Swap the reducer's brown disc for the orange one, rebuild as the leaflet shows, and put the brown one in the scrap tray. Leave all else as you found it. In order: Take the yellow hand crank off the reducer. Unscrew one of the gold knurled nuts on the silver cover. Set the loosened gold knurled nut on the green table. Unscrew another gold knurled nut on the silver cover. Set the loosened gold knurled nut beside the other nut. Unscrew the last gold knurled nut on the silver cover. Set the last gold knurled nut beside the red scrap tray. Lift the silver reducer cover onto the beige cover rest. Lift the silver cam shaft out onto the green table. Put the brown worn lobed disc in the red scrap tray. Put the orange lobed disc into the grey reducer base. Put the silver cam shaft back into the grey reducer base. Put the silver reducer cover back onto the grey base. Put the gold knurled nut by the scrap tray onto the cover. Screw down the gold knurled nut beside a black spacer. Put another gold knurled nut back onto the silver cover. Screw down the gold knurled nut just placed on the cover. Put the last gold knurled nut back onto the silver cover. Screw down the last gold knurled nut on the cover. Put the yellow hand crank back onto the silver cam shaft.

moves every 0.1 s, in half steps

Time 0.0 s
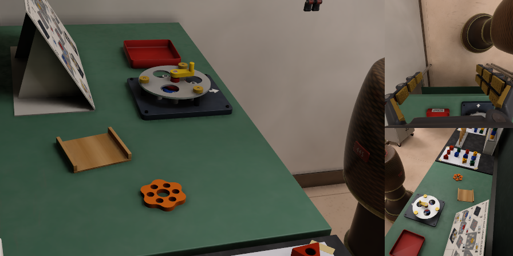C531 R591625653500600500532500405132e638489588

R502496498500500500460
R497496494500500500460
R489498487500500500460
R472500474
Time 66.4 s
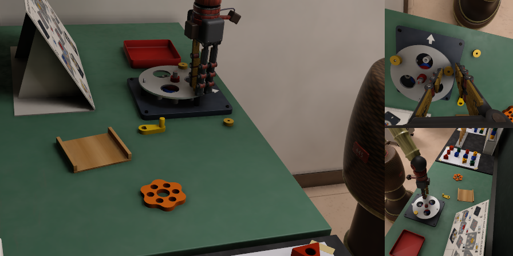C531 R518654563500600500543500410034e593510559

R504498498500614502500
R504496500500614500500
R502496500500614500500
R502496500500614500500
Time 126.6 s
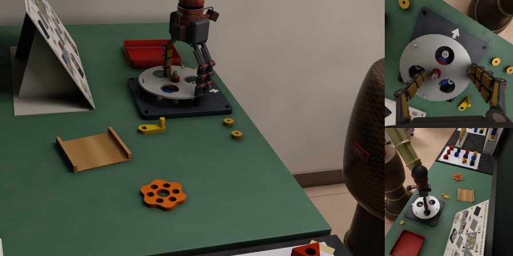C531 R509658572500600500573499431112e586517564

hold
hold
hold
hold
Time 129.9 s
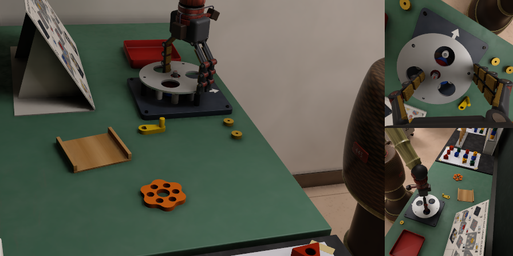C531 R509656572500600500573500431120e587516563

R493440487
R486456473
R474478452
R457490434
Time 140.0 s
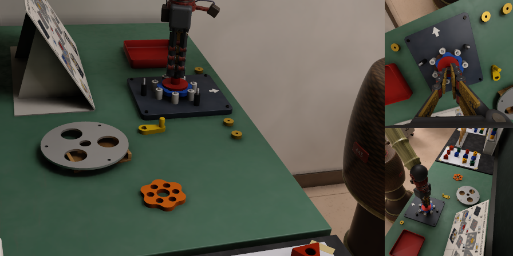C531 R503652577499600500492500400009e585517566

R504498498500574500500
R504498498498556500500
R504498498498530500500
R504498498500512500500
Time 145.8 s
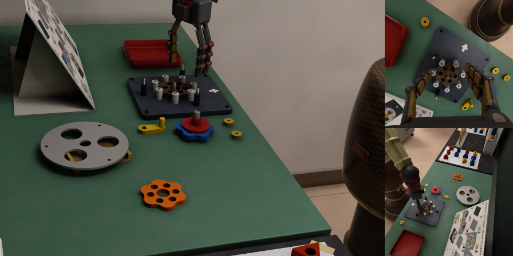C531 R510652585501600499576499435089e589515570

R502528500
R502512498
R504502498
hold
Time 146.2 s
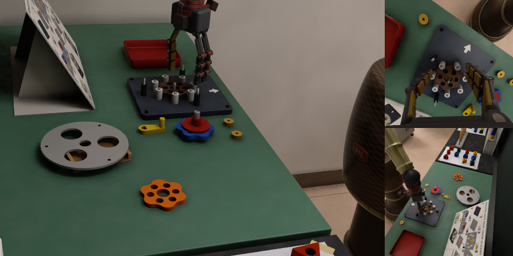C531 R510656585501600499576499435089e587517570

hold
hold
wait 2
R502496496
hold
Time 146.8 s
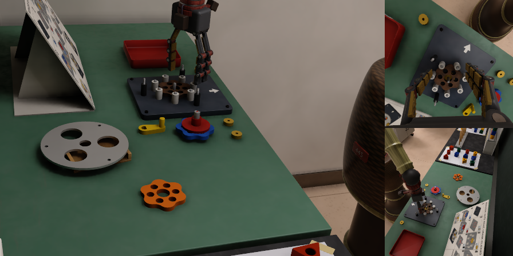C531 R510656585500600499576499435089e587517570

hold
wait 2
R502500500
R502504500
R502506498
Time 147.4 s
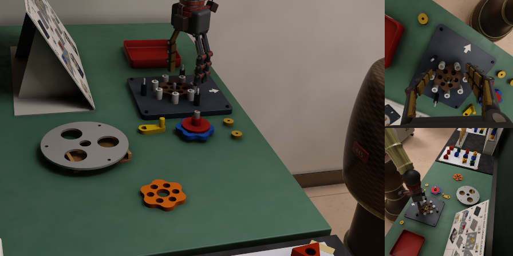C531 R510657585500600499576499435089e587517570

R502508498
R502508498
R502508500
R502506500
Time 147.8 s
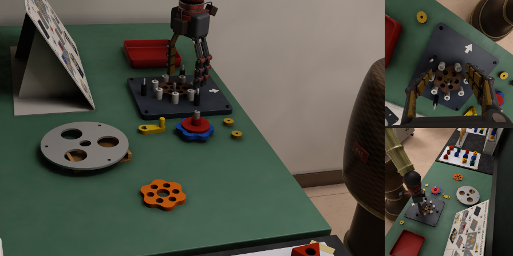C531 R510660585500600499576499435089e586519570

R504508498
R504508498
R502508498
R502508498
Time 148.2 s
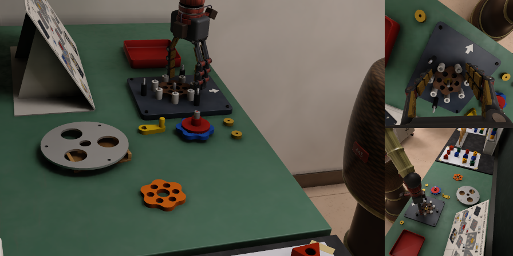C531 R510662585500600499576499435089e585520570

R502508498
R502508498
R502506500
hold
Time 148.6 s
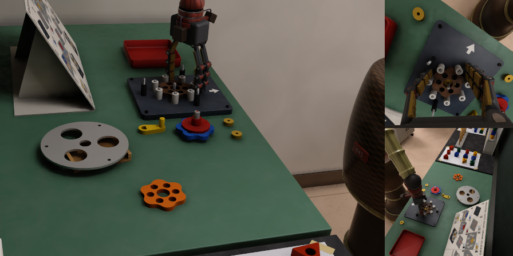C531 R510664585500600499576499435089e584521570

hold
R504494498500500502488
hold
hold
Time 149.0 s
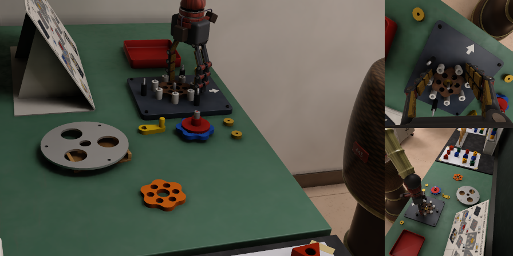C531 R510664585500600499576500435089e584521570

hold
hold
hold
hold
hold
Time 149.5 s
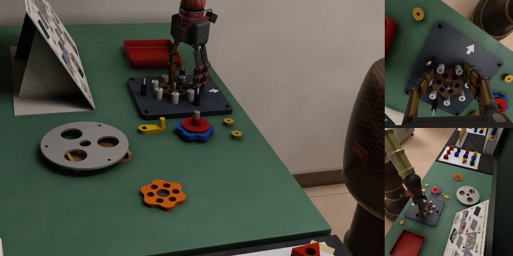C531 R510664585500600499576500435080e584521571

R502498498500500500496
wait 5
R502486498
R502472498
R502446500
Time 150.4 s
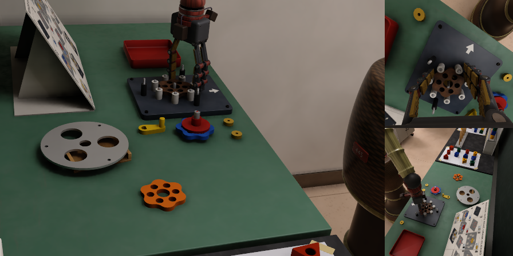C531 R510662584500600499576500435080e585520570

R504430502
R499426510500504500500
R494438524500508498500
R482460549500514500500
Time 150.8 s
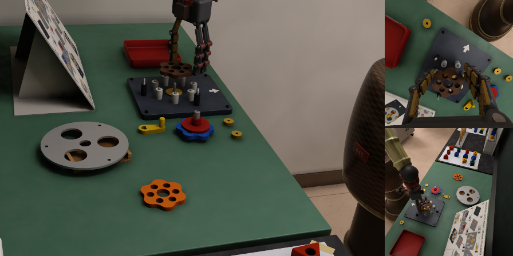C531 R509649587500600499575500433080e590513570

R474482572500520500500
R470494592500526500500
R467496602502530500500
R465496603502532502500
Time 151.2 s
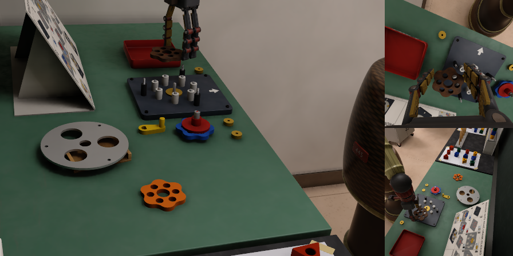C531 R503647605500600499562499421080e586518579

R465496603502532502500
R465496603502532502500
R467496604502530500500
R470502596502528500500
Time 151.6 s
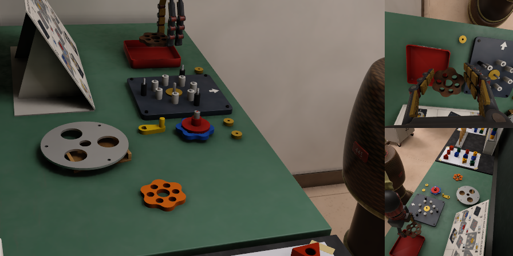C531 R495647627500600499542499409080e580528591

R473510584502524502500
R481530559504518502500
R491542533504512502500
R497542512
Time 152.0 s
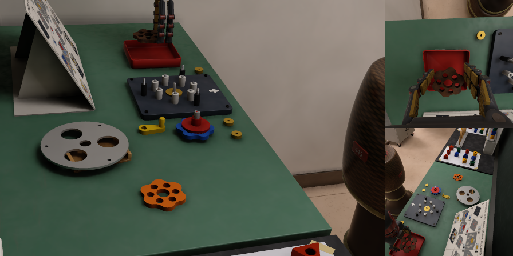C531 R490653640500600500529500404080e576539598

R500526500
R502510498
hold
R504498498
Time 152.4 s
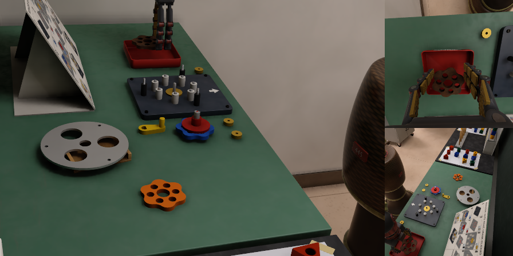C531 R490657641500600500529501404080e575541598

hold
hold
hold
R506500499500502500500
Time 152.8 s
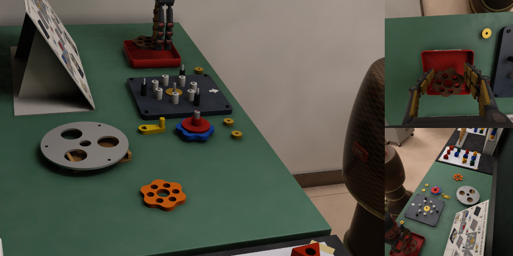C531 R490658641500600500529500404080e575541599

R512508501500504500500
R512522503
R510530503500502500500
R506534501
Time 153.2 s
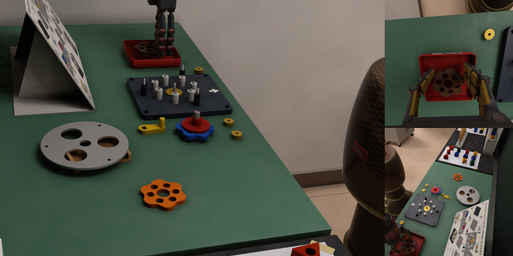C531 R491664642500600500526500404080e575543599

R504530498
R502522498500500502500
R504514498500500502514
R504504498500500500510
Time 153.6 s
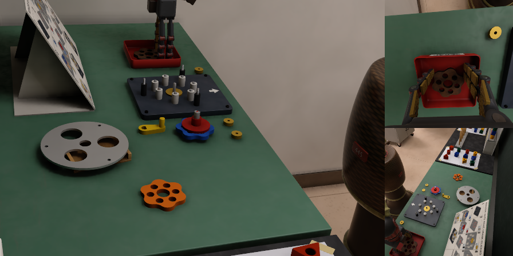C531 R491668641500600500526500404080e574546600

hold
R502500498
hold
hold
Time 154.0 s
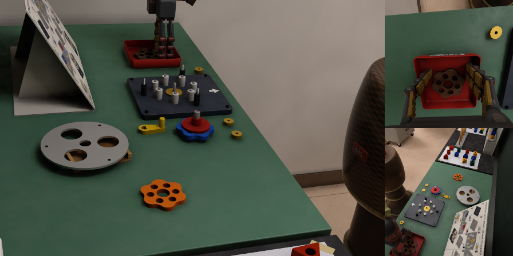C531 R491669641500600500526500404091e574547600

hold
hold
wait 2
R502484498
R504468498
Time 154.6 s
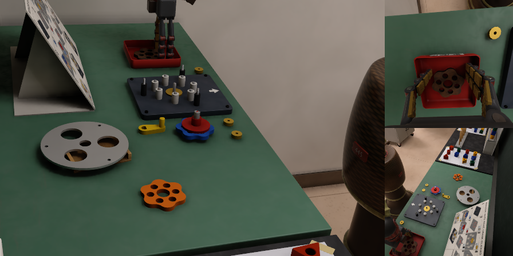C531 R491667641500600500526500404090e574547600

R502442498
R504424498
R502412496
R503416488
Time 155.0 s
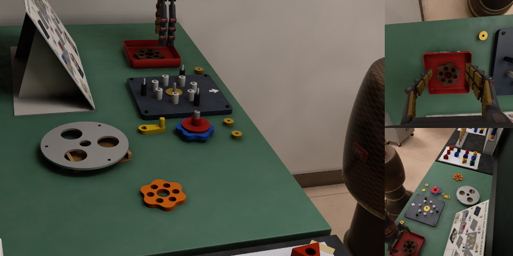C531 R492652641500600500526500404090e577538598

R505438466500496500500
R507464442500492500500
R511484413500488500500
R511492395500486500500
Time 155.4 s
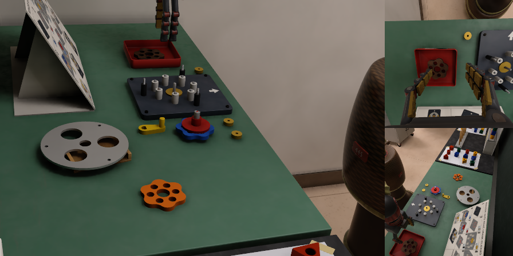C531 R493646627499600500532501405090e580529592

R514496385498484500500
R514496385498484498500
R514496385498484500500
R514496383498484500500
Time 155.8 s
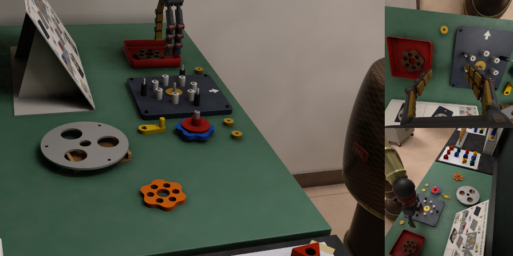C531 R495646603499600500543500410090e582522580

R514496383500484500500
R514496385500484500500
R514496385498484500500
R512496385498484500500
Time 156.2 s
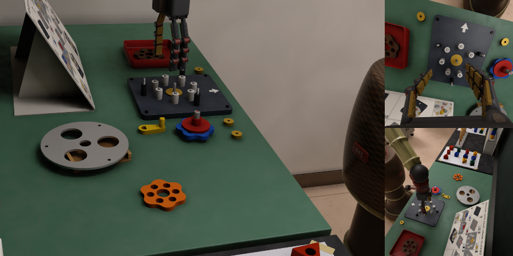C531 R497646579499600500553501415090e584517568

R512496385498484498500
R514496383498484498500
R514496383498484500500
R514496385498484500500
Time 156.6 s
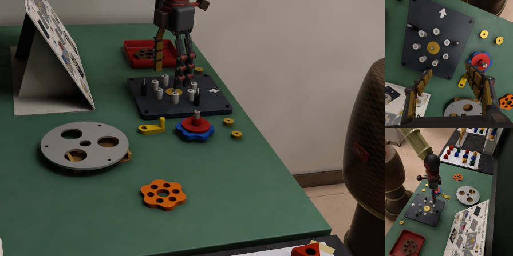C531 R500646555500600500563500422090e585515556

R512496385498484500500
R512496385498484500500
R512496385498484500500
R512496385498484500500
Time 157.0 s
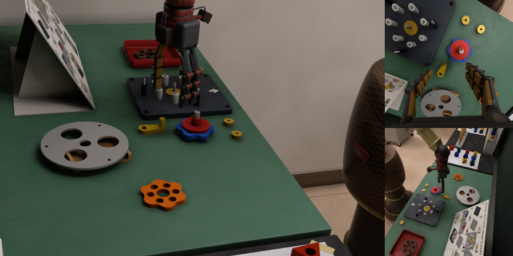C531 R502646531500600500571500430090e587514545

R514496385498484500500
R514498385498484500500
R512496385498484502500
R512496387498484500500
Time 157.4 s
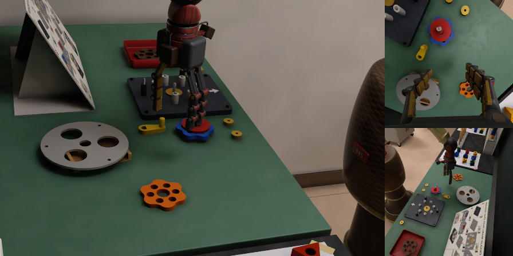C531 R505646506500600500579500439090e587515533

R512496387498484500500
R511498391498484500500
R510506403498486500500
R509518420498490500500
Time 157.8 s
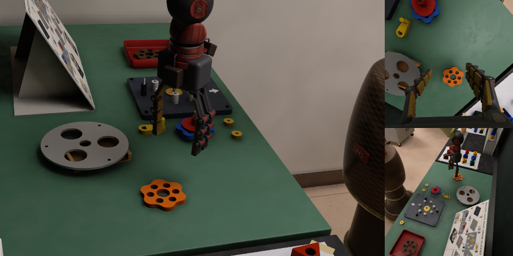C531 R507647486500600500585500447090e587519522

R506538450498494500500
R504552474498496502500
R503550494
R502532500
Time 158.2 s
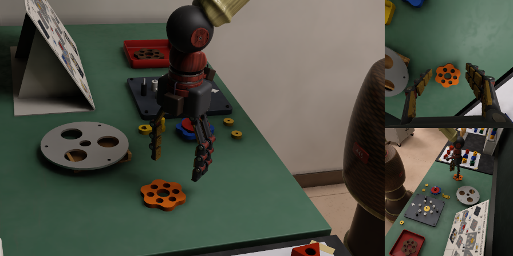C531 R507657478500600500586500450090e585525517

R502512504
hold
R502498502
hold
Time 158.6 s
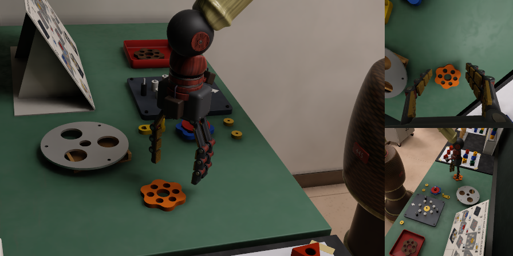C531 R507659479500600500586500450090e584526516

hold
hold
R502496504
R501494506
hold
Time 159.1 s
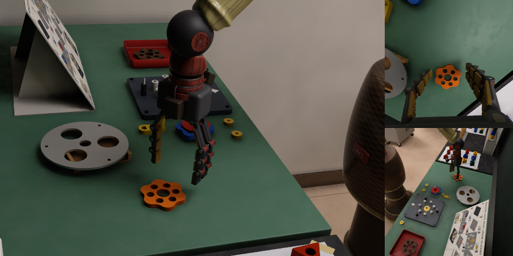C531 R507659479500600500586500450090e584526517

R502496504
hold
hold
R500504500
R498512500500502500500
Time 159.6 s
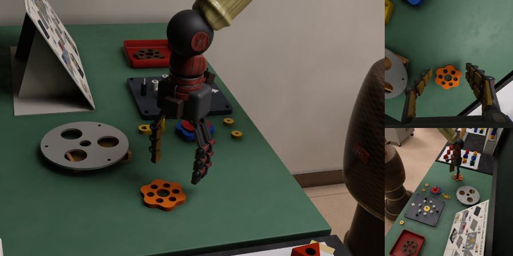C531 R507659479500600500586500450090e584526516

R498526498
R496534496500504500500
R500534498
R500526500
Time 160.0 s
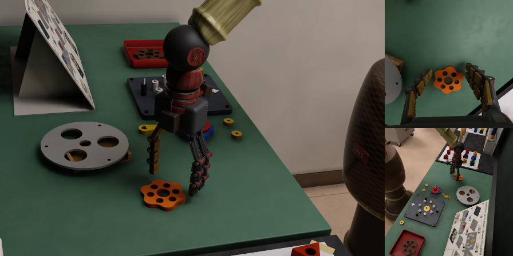C531 R506666478500600500585500448090e581531515

R502516502
R502510502
R502504502
hold
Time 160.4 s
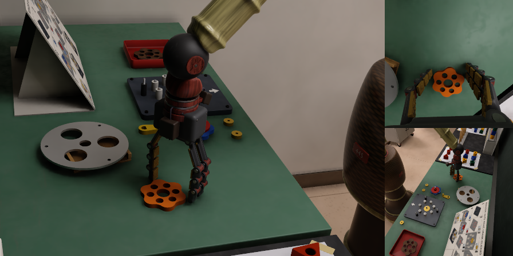C531 R506669478500600500585500448090e580533514

hold
R502496502500500500488
hold
hold
hold
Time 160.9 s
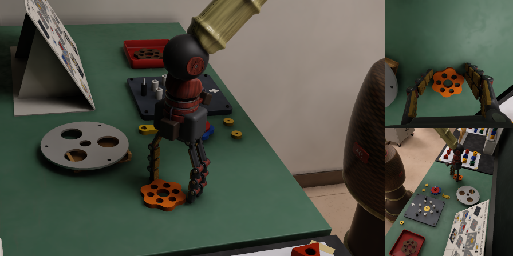C531 R506670478500600500585500448083e580533514

hold
hold
hold
R502496502500500500496
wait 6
R502486504
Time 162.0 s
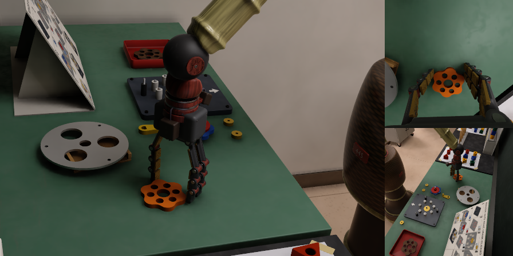C531 R507669478500600500585500448081e580533514

R502472504
R500448502
R502430502
R500416504
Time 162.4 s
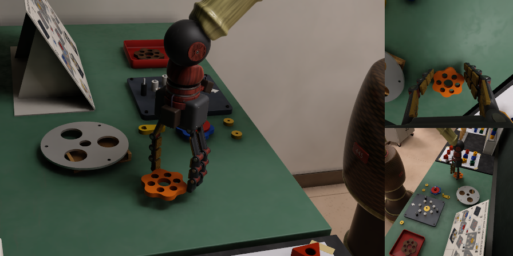C531 R506661478500600500585500448081e583528516

R503416510
R502436528
R502458550500502498500
R504480577500504498500
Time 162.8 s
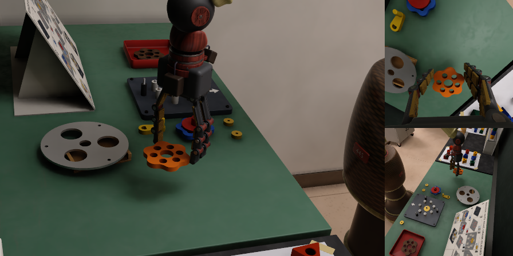C531 R507648483500600500585500447081e587520520

R504490597500504500500
R507498607500504500500
R507496611500504500500
R507496611500504500500
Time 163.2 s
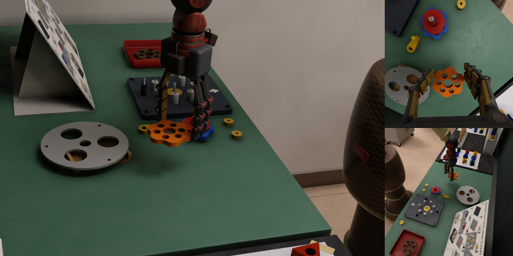C531 R507647501500600499584499445081e589515531

R505496611502506500500
R507498611
R507498611502504500500
R505496611500504500500
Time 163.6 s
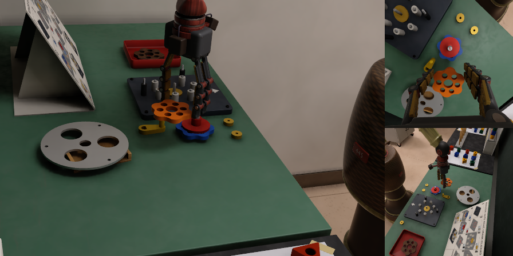C531 R508647527500600500582500442081e590512542

R505496611500506500500
R505496611502506500500
R507498609
R509498609502504500500
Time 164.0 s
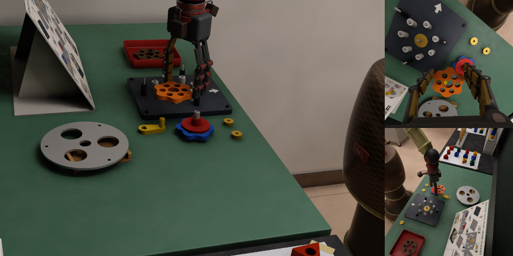C531 R508647550500600499580499439081e590511553

R507496609502504500500
R507496609502504500500
R505496605502504500500
R506500593502504500500
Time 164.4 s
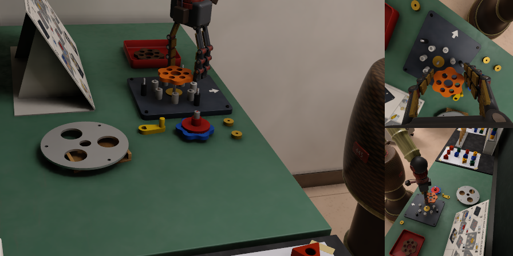C531 R509647573500600499578499437081e591511563

R506506577502504500500
R504522549
R504534524
R503536508
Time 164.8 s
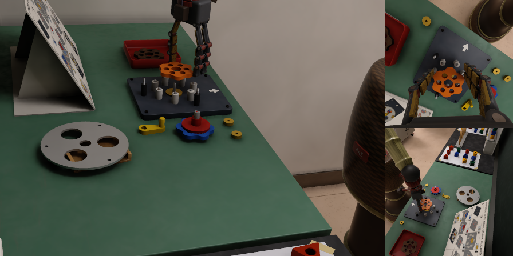C531 R510652585501600500577499436081e589515569

R502526502
R502510498
hold
hold
